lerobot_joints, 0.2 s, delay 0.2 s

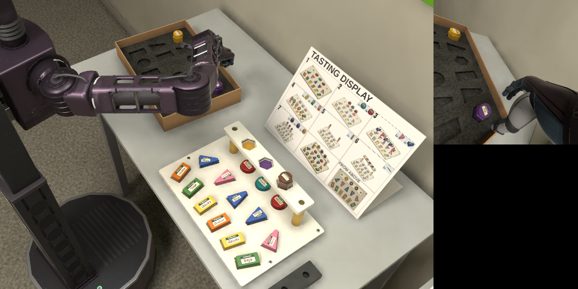R joints 99 54 -110 102 68 -48 44, 558 -192 131, -1 0 -100, 97 26 -1, 50, tips 13 8 105, 20 71 106, 6 71 105, -9 34 56, -18 33 50. Torso joints 700. Base. Camera -200 -980 1119, 43 45 -78, 73 -69 0
{"j1.pos": 99.2, "j2.pos": 53.6, "j3.pos": -109.6, "j4.pos": 101.9, "j5.pos": 67.8, "j6.pos": -47.6, "j7.pos": 44.1, "grip.pos": 62, "thumb_x.pos": 12.7, "thumb_y.pos": 7.9, "thumb_z.pos": 104.6, "index_x.pos": 19.6, "index_y.pos": 70.6, "index_z.pos": 105.7, "middle_x.pos": 5.7, "middle_y.pos": 70.6, "middle_z.pos": 105.4, "ring_x.pos": -8.7, "ring_y.pos": 34.2, "ring_z.pos": 55.6, "little_x.pos": -17.7, "little_y.pos": 32.9, "little_z.pos": 49.7, "t1.pos": 699.6, "forward.pos": 0.0, "left.pos": 0.0, "turn_left.pos": 0.0}

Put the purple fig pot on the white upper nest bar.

{"j1.pos": 95.0, "j2.pos": 50.6, "j3.pos": -112.3, "j4.pos": 100.3, "j5.pos": 59.8, "j6.pos": -43.4, "j7.pos": 51.4, "grip.pos": 62, "thumb_x.pos": 12.5, "thumb_y.pos": 7.3, "thumb_z.pos": 104.6, "index_x.pos": 20.1, "index_y.pos": 70.8, "index_z.pos": 105.8, "middle_x.pos": 5.7, "middle_y.pos": 70.4, "middle_z.pos": 105.4, "ring_x.pos": -8.7, "ring_y.pos": 34.2, "ring_z.pos": 55.6, "little_x.pos": -17.4, "little_y.pos": 32.9, "little_z.pos": 49.6, "t1.pos": 692.4, "forward.pos": 0.1, "left.pos": -0.1, "turn_left.pos": 0.0}
